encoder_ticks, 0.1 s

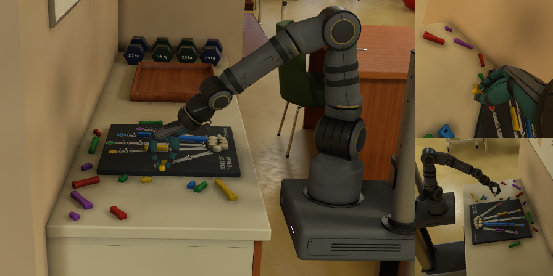R joints -53 1 -51 126 -28 14 37, 485 8 57, 7 -1 -100, 98 -16 7, 9, tips 13 28 105, 18 49 105, 3 50 105. Torso joints 513. Base. Camera 466 1422 658, -6 -93 -35, -100 5 4
1444,2057,1470,3484,1728,2213,2466,9,13,28,105,18,49,105,3,50,105,513,0,0,2048

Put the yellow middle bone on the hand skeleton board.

1449,2110,1450,3444,1665,2255,2633,0,14,38,101,17,43,104,3,47,103,513,0,0,2048
